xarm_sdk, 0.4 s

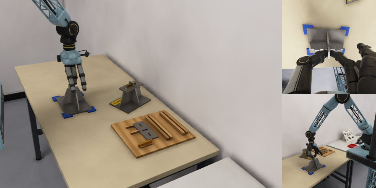R 488 417 956, 1 -9 -100, 12 -99 9, 0, tips 0 -13 175, 30 95 176, 0 9 178, -30 108 170. Camera 269 -901 1614, 37 79 -48, 92 -39 6
arm.set_servo_cartesian([488.3, 417.1, 956.5, 174.8, 0.3, 7.0])
arm.set_gripper_position(0)
arm.move_thumb(0.0, -13.4, 174.8)
arm.move_index(30.3, 95.2, 175.8)
arm.move_middle(0.0, 9.2, 177.7)
arm.move_ring(-30.3, 107.8, 170.5)

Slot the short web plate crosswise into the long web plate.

arm.set_servo_cartesian([488.7, 418.2, 956.0, 173.4, 0.0, 7.3])
arm.move_thumb(0.0, 3.7, 166.6)
arm.move_index(30.3, 95.5, 175.8)
arm.move_middle(0.0, -19.1, 161.8)
arm.move_ring(-30.3, 107.9, 170.4)
